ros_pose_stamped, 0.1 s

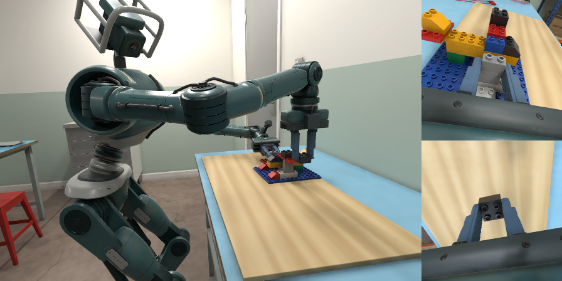R 570 -235 145, 0 1 -100, 99 14 0, 31. L 571 41 66, 13 -96 -26, -99 -14 0, 31. Base. Camera 319 -847 325, 1 98 -21, 100 -2 -5
right_pose: {position: {x: 0.5699, y: -0.2348, z: 0.1455}, orientation: {x: -0.655, y: -0.755, z: -0.004, w: 0.002}}
right_gripper: {position: 0.0306}
left_pose: {position: {x: 0.5708, y: 0.0411, z: 0.0660}, orientation: {x: 0.598, y: -0.520, z: 0.459, w: 0.402}}
left_gripper: {position: 0.0312}
base: {forward: 0.0000, left: 0.0000, turn_left: 0.000}

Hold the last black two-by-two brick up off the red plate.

right_pose: {position: {x: 0.5688, y: -0.2513, z: 0.1415}, orientation: {x: -0.655, y: -0.755, z: -0.002, w: 0.002}}
right_gripper: {position: 0.0000}
left_pose: {position: {x: 0.5708, y: 0.0411, z: 0.0681}, orientation: {x: 0.598, y: -0.521, z: 0.458, w: 0.401}}
left_gripper: {position: 0.0000}
